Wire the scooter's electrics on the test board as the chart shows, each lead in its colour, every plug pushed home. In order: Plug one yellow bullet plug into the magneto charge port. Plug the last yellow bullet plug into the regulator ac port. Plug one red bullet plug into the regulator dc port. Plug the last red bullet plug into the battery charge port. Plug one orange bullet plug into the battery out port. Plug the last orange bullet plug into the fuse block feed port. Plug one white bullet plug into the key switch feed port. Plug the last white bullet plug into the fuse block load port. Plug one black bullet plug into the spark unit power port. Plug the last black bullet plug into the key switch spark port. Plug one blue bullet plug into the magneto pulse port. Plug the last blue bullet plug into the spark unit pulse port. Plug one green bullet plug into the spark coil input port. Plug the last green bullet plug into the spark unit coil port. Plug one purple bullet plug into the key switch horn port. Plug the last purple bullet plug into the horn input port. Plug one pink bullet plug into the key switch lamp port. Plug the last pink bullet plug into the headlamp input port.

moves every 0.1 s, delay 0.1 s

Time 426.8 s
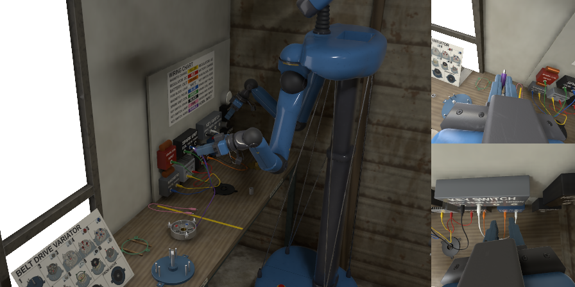C524 R517749892448584516528499596026e611746865 L482709695409535522523499597011e566742733

L500493500500501502500
L499494500
L499494501501500501500
L500494501501501502500
L500493501
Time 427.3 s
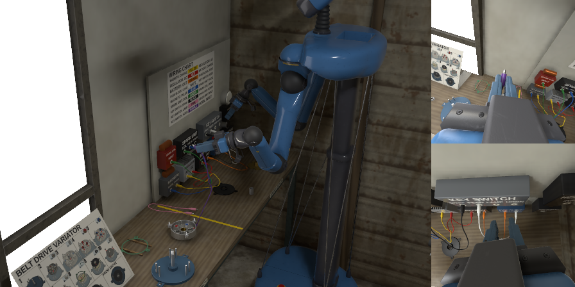C524 R517750892448584516528499596026e611746865 L482706695408532524525499597011e566741732

L499493500500500502500
L499494500
L500494501501501501500
L500493501501501502500
L499494500
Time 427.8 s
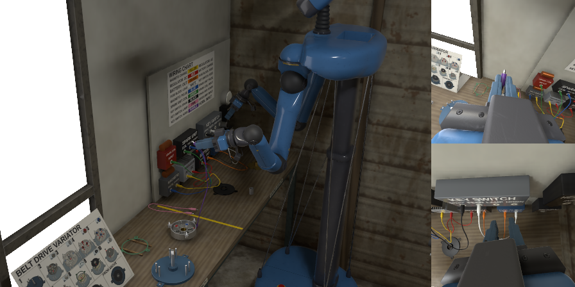C524 R517750892448584516528499596026e611746865 L481702695408529525526499597011e565740730

L499494500500500501500
L499494501500500501500
L499494501500501502500
L499494501
L500494500501500501500
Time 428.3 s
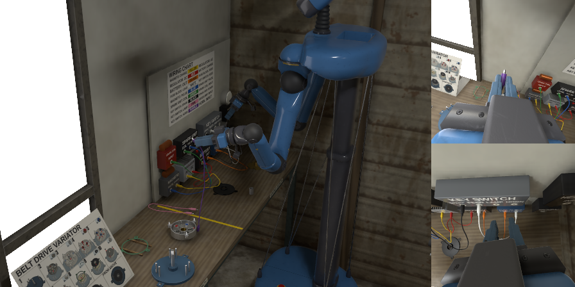C524 R517750892448584516528499596026e611746865 L480699696407527526526500596011e564740729

L500494501501500502500
L499493501
L499493501500501501500
L499494501500501501500
L499495500500500502500
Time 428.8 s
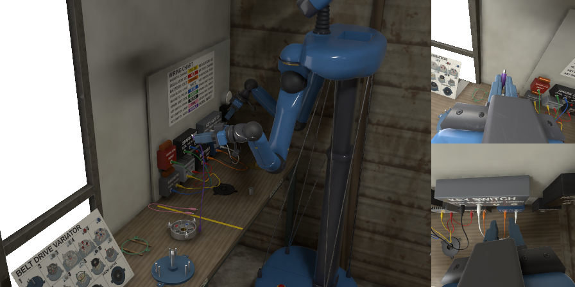C524 R517749892448584516528499596026e611746865 L480696696407525527527499596011e563739728

L499494500501500502500
L499494501
L499494501500500501500
L499494501500501501500
L499493501500501501500
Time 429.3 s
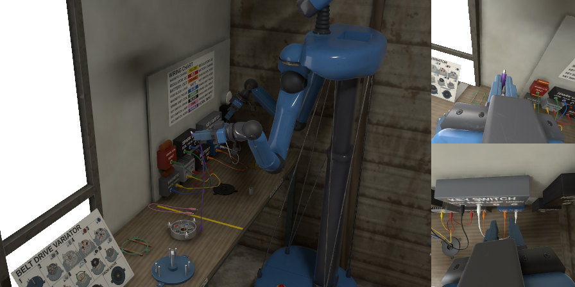C524 R517750892448584516528499596026e611746865 L479693696406522527528499596011e563738727

L499495501500500501500
hold
L500499500
hold
hold
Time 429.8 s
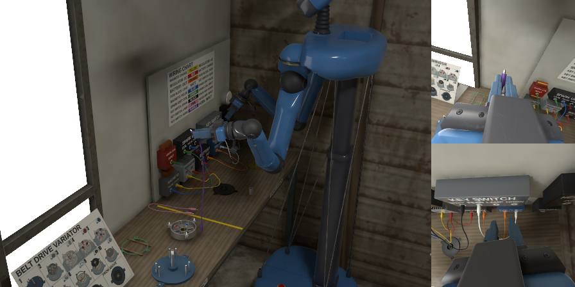C524 R517750892448584516528499596026e611746865 L479691697406521527528500596011e562738726

hold
hold
hold
hold
hold
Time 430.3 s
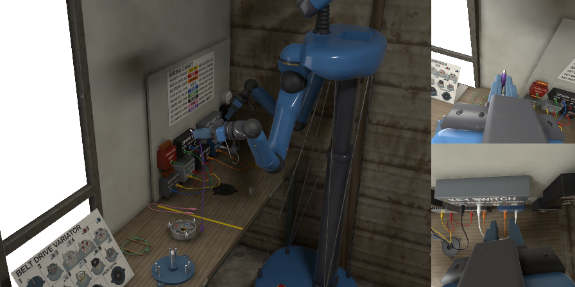C524 R517750892448584516528499596026e611746865 L479691696406521527528500596011e562738726

hold
hold
hold
hold
hold
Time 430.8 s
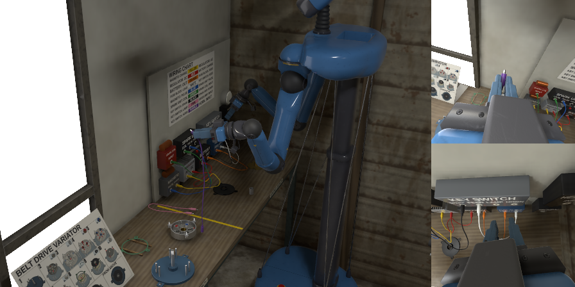C524 R517750892448584516528499596026e611746865 L479691696406521527528500596011e562738726

hold
hold
hold
hold
hold
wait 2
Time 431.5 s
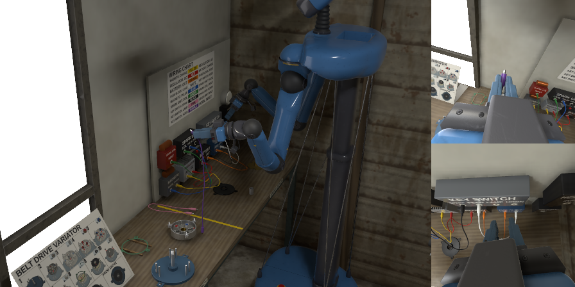C524 R517750892448584516528499596026e611746865 L479691696406521527528500596011e562738726

hold
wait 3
R500500500500500500514 L500499501
R501500499498502501500 L498493503501501501500
R501499498496504501500 L496486505501502502500
R501499497493505502500 L493479508501502502500
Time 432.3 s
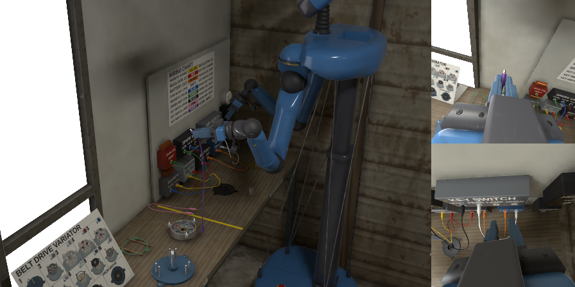C524 R518750892448584515530502595027e611746865 L478689697406520528529499596011e561737725

R502499495491507503500 L491474511501503503500
R502499495491509503500 L490470514500504503500
R502499495490509503500 L489469516501504503500
R502499495490509504500 L487471520501505503500
R502499495490510504500 L487473522501505502500
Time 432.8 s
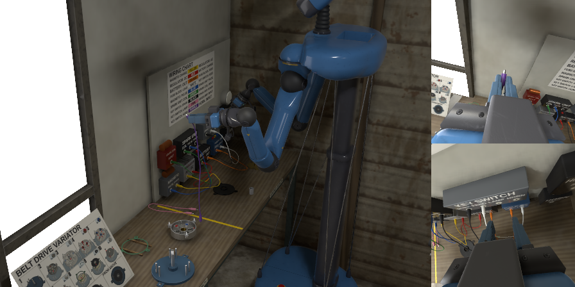C524 R518749889445583509543519588040e614746864 L473674705407515535535499594011e552731720

R502499495490510504500 L486474524501505501500
R502499496491510504500 L485476526500506501500
R502499496491510504500 L485478527500506501500
R501499496491510504500 L486479528500506501500
R501499496490510504500 L487480529500506500500
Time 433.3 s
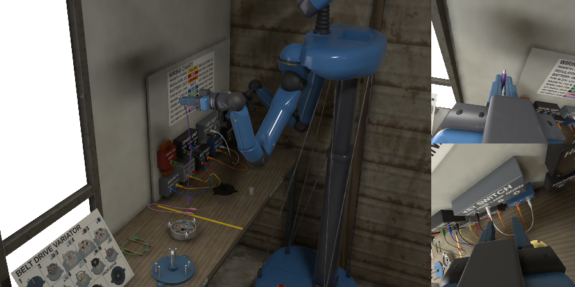C524 R519749887440580505557538573040e618747863 L464661719412513545545500589011e540724718

R502499495490509503500 L487482530500506500500
R502499496490509503500 L487483531500506501500
R501499496489509503500 L488484532501506501500
R501500495488508503500 L490485533501505500500
R502500495488508503500 L491486534500504500500
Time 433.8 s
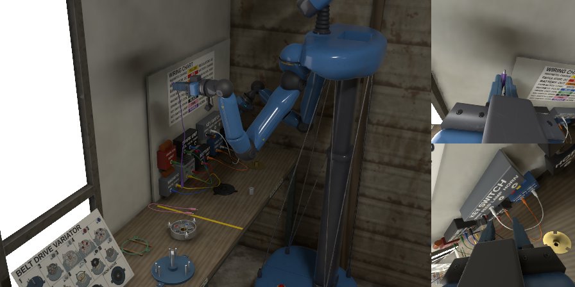C524 R520748884436577500566554552040e621747862 L457652736417512555555499583011e529718722

R502499495488508502500 L494488535500504500500
R501499496489508501500 L497489536500503500500
R501500496489508500500 L499491537
R502500495489509500500 L500492537500501501500
R502500496489509499500 L501493537
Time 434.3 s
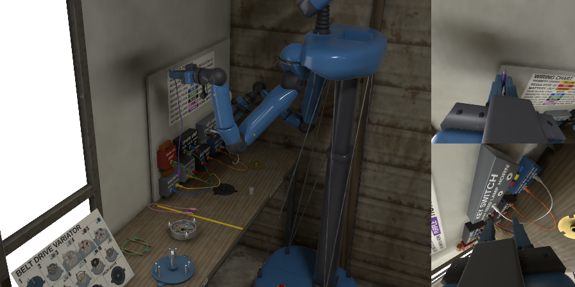C524 R521748882434575494571565528040e623748862 L454646756420512559559499581011e520715732

R501500496489509499500 L503495537500501500500
R501500496489508500500 L504496537
R501500495488508500500 L504495536500501500500
R500500496488508501500 L506495536
R500500496488508501500 L508496536500501500500
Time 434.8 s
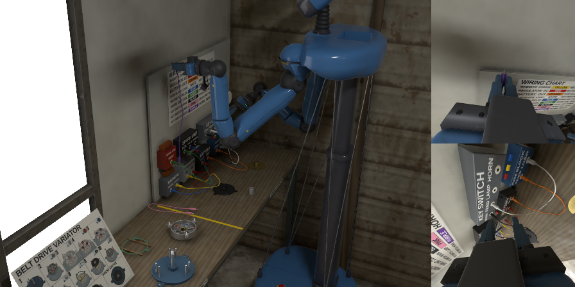C524 R521748879433574488574567501040e624748861 L455643776421512560560500580011e515715746

R500500496488508502500 L509496536500501500500
R500500496488507503500 L509496535500501500500
R500500496489507503500 L511497535
R500500496489508503500 L512498535
R500500496488508502500 L514498534
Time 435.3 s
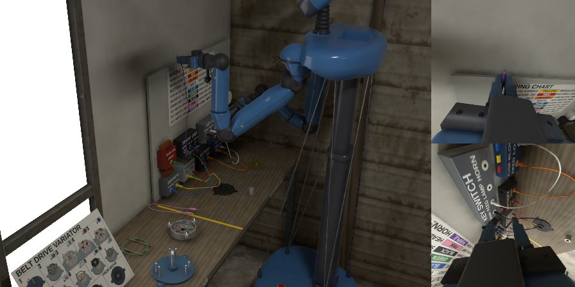C524 R521749877428567483569567475040e628748860 L460641796422512561561500579011e513714762

R500500496487507500500 L516497534
R499501497487507499500 L516497533
R499501497488507499500 L516498533
R500501496488506499500 L516498533499499499500
R500501496487506499500 L516497532499498499500
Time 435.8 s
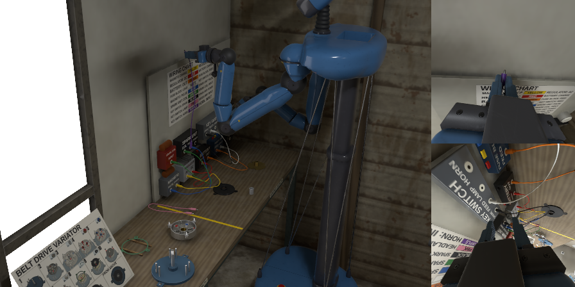C524 R521749875426563477565558450040e630748859 L468640815422512561561500579011e515713782

R500501497487507499500 L516497532499498499500
R500500497488507499500 L517498533499497499500
R499501496488506499500 L517499533499497498500
R499501496487506499500 L516499532499497498500
R499501497487507498500 L516499532499496499500
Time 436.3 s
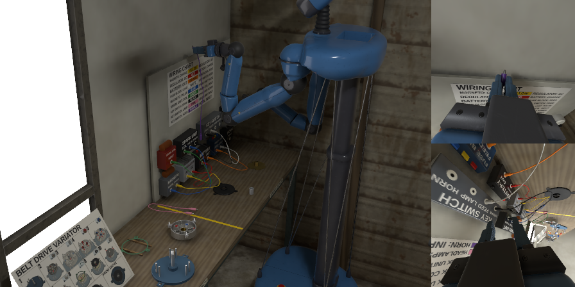C524 R520750873424559472558541430040e631748859 L477639833419516557557499582011e523710804

R498501497487506498500 L517499532499496498500
R499501497487506498500 L518499531499496498500
R499501497488506498500 L518499531498496498500
R499501497488505498500 L518499531498495498500
R499501497487505498500 L518500530499495498500
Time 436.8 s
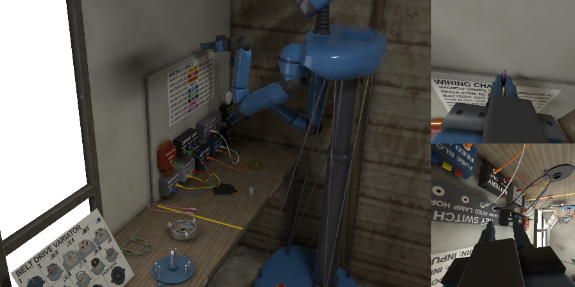C524 R519751871423554467550520416040e632748858 L486639851416520550551500586011e538707823

R499501497488505498500 L517500528499496498500
R499501497490504498500 L514499524499496498500
R499500497492503499500 L511499517
R499500498495502499500 L508500511500498499500
R500500499 L503500505
